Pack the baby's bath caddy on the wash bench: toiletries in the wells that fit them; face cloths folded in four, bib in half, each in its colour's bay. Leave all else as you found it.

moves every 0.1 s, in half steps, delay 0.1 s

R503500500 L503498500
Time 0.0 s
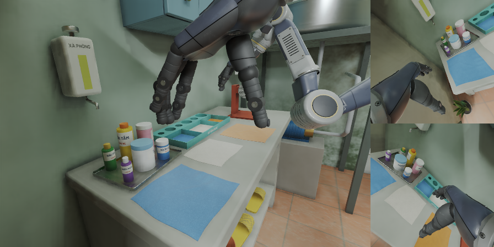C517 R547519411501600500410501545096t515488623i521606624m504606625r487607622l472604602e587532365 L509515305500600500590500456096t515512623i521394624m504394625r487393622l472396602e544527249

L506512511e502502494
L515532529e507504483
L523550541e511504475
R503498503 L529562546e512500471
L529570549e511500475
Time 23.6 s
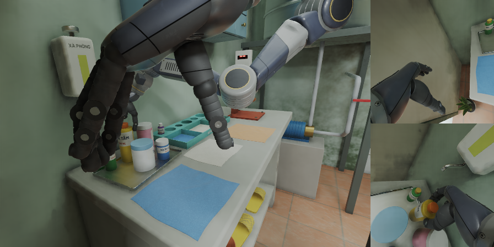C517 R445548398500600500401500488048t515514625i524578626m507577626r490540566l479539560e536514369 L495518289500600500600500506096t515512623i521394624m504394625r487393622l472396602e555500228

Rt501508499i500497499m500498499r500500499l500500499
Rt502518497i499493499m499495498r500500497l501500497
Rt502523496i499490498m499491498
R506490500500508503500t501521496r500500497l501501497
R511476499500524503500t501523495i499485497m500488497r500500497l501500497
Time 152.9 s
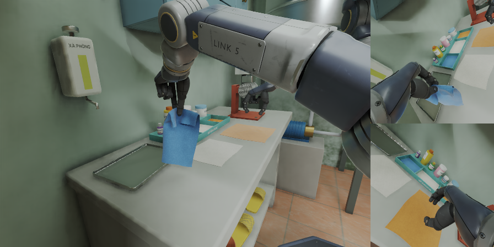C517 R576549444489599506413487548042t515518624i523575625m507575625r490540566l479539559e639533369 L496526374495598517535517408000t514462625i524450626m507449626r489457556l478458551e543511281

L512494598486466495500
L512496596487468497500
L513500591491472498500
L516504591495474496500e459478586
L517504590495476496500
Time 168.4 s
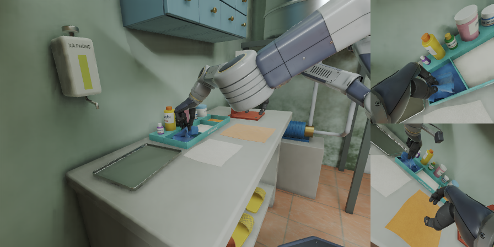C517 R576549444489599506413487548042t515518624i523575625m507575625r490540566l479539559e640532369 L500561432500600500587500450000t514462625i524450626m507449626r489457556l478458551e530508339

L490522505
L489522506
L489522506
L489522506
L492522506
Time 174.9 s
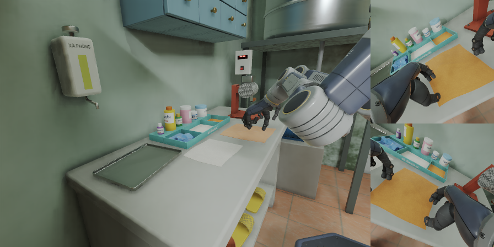C517 R601563465486598486421498562042t515518624i523575625m507575625r490540566l479539559e650536387 L575564431510598516579502438041t515481624i524425626m506425625r490460566l478461559e563526333

R497546497503494497500 L496544499499504502500
R497550497503494497500 L496548499499504502500
R497542497 L497540497
R500528497 L501528498e503502497
R501516496 L503516500
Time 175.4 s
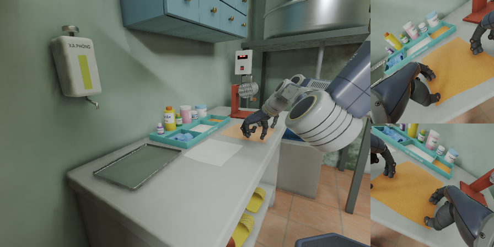C517 R600574464489598487419498559042t515518624i523575625m507575625r490540566l479539559e653536386 L574575431510598515577502436041t515481624i524425626m506425625r490460566l478461559e565528331

R501508498
hold
Rm500501500 Lt500501500
hold
Rt500504500i500497500m500496500 Lt500495500i500505500m500504500
Ri500496500 Lm500505500
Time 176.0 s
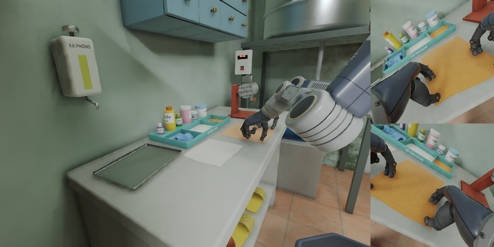C517 R600575464488598487419498559041t515519624i523575625m507574625r490540566l479539559e653536385 L574575431509598515577503436040t515481624i524426626m506425625r490460566l478461559e565528331

R501506498i500496500 L503506500i500506500
Rt499504500i500496500m500496500 Lt500496500i500506500m500505500
R501504498500500500500i500496500 Lt500496500i500506500m500504500
R500506500502500501500i500496500m500496500 Li500506500m500504500
R500506500t500504500i500496500m500496501 L504506498500500503500t499496500i500506500m500504500
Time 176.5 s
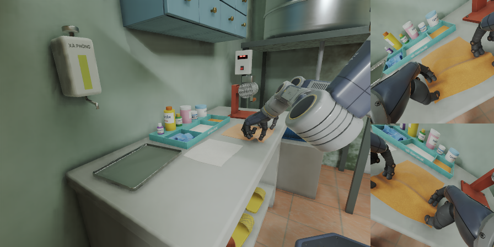C517 R600575464488598488419497559030t515522624i523568625m507568625r490540566l479539559e653536385 L574575431509598515577503436027t516475624i524436626m506431625r490460566l478461559e565528331

Ri500496500 Lt499496500i500506500m500504500
R501506498502500501500i500496500m500496500 L501506498t499496500i500506500m500504500
Rt499504500i500496500m500495500 Lt500496500i500506500m500504500
Ri500496500 Lt500496500i500506499m500504500
Rt500504500i500496500m500496500 L500506500t499496500i500507499m500504500
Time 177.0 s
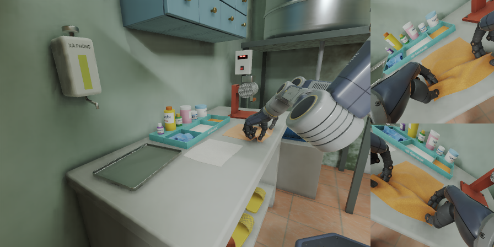C517 R600575464487599489419496559021t515526624i523562625m507562625r490540566l479539559e653536384 L574575431508598516577504436015t516470624i524444626m506436625r490460566l478461559e565528331

Rt500504500i500496500m500496500 L500506500t499496500i500506500m500504500
Ri500496500m500496500 Lt499495500m500504500
Rt499504500i500495500m500496500 Lt499495500i499505499m500504500
Rt499504500i500495500m500496501 Lt499495500m500504501
Rt499504500i500495500m500496501 Lt499495500m500504501
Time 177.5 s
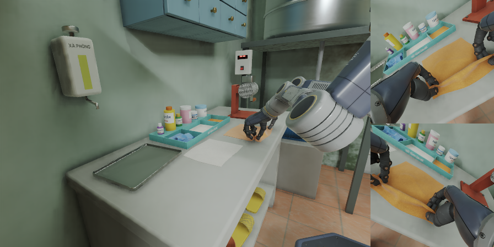C517 R600575464487599489419496559007t516532624i524555625m507555625r490540566l479539559e653536384 L574575431508598516577504436003t515465625i524451625m506443625r490460566l478461559e565528331

Rt499504500i500495500m500496501 Lt500494499m500505500
Rt499504500i500495499m500496500 Lt500493499m500505500
Rt500505500i500494498m500496500 Lt500495500m500506500
Rt500506500i500496499m500496501 Lt500497499m500505500
Rt500506500 Lm500506500
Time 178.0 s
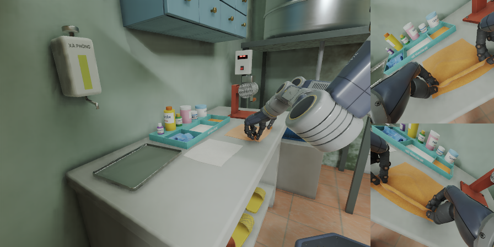C517 R600575464487599489419496559000t515535625i524549625m507550625r490540566l479539559e653536384 L574575431508598516577504436000t514463626i524451625m507448626r490460566l478461559e565528331

Rt500507498i498498499m499498499 Lt501491498i499503499m499503499
Rt501517494i497493497m499493496r500500498l500500498 Lt502483495i498506498m499505497r500500498l501499498
Rt502524491i496489496m498489495r500500497 Lt503476491i497510496m499508495r500500497
Rt502525491m498488495l501500497 Lt503475490i496511495m499509494r500500497l501500497
Rm497489495r500500497 Lr500500497l501500498
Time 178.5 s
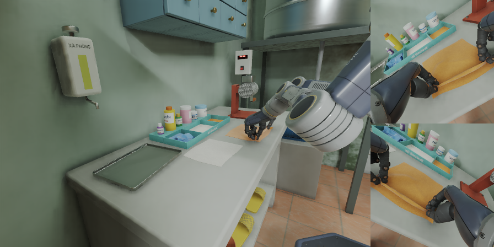C517 R600575464487599489419496559000t516536625i524548625m508548625r491540564l478539558e653536384 L574575431508598516577504436000t515461625i525451625m507449625r490460564l479460558e565528331

Rr500500497l501501498 Lr500500497l500500498
Rl500500498 Lm498510495r500500497l500500498
Rr500500497l500500498 Lr500500497l500500498
Rl500500498 Lr500499497l500499498
Rr499501497l500501498 Lr500499497l500499498
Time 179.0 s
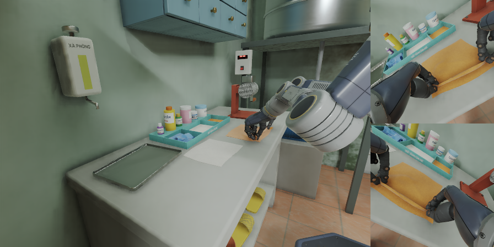C517 R600575464487599489419496559000t516536625i524548625m508548625r491540559l479540554e653536384 L574575431508598516577504436000t514461625i525450625m505449625r490460559l479460554e565528331

Rl500501498 Ll500499498
Rl500501498 Lr500499498l500499498
Rr500501499
R500496500499500502500t502524491l500501499 L500494500502500501500t503477491r500499499l500499499
R497478500502498504500r500502499 L497478500503500505500r500499499
R496458502505498507500t502523491m497490495 L496458502505500507500t503478492i496511496m501508496
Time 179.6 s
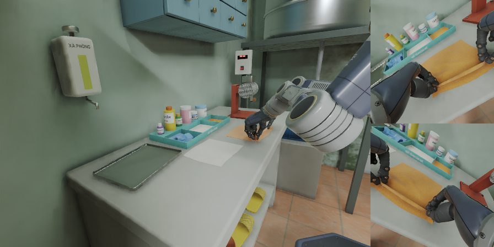C517 R599573464486598489419495558000t516536625i524548625m508548626r490542556l478542551e653536384 L574573432506598517577506436000t514461625i525451625m505449625r490458556l478458551e565528331

R500448503505500507500t501517494i498493497m498493496 L500446500506500508500t502484495i497508497m501506498r499499499
R503462503503500505500t500513496i499495498m498495497 L503460500t502488496i497507497m500504498e490492505
L503484500e493494505
Ri498495498 Le499498502
R501500498
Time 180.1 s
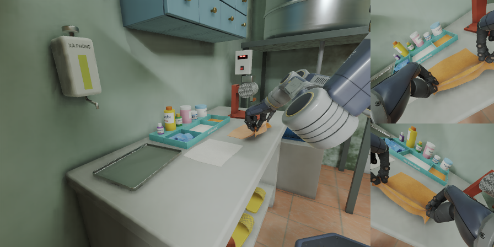C517 R599565465482598492419490558000t515536625i525548625m506548625r490543556l478542551e653536385 L573565432503598519577510436000t514461625i524450626m506449625r489457556l478458551e564527332

L501500498502500501500
hold
hold
hold
hold
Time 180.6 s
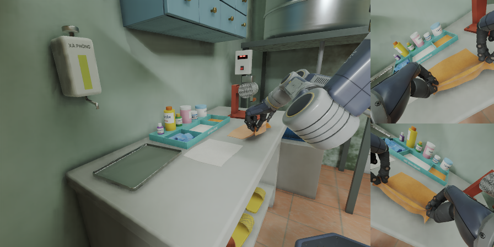C517 R599565465482598492419490558000t515536625i524548625m506548625r490543556l478542551e653536385 L573565432503598520577511437000t514461625i524450626m506449625r489457556l478458551e564527331

R503472500498500499500 L504474498498500499500
R504440498497500497500 L508446497497500497500
R508422494495502496500 L511426494497500495500e476476524
R511414491495502493500 L511414491495500493500e471470530
R511410491495500493500t501514496m500494498e440484532 L511408491494502495500t502487496m500505498e474468536
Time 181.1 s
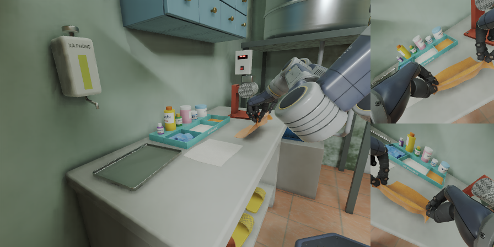C517 R600549464486598489419495559000t515536625i524548625m506548625r490543556l478542551e648536391 L575550431506598518577507436000t514461625i524450626m506449625r489457556l478458551e560523336

R510416495495500496500t501516495i497494498m500493497e427474532 L511414494494502495500t502485495i497508497m500506498e477468538
R497450503497500497500t501517494i497493497m500493496 L496452505t502483494i497509496m500507497e485476527
R485490514497500497500t501520493i497492497m499492495 L481492515497500497500t502481493i497510496
R476516519t501518494m499493496 L476516519t502483494
R473528519500500500500t500514496i499496499m499495498 L473526519t502488496i498507498m500504498
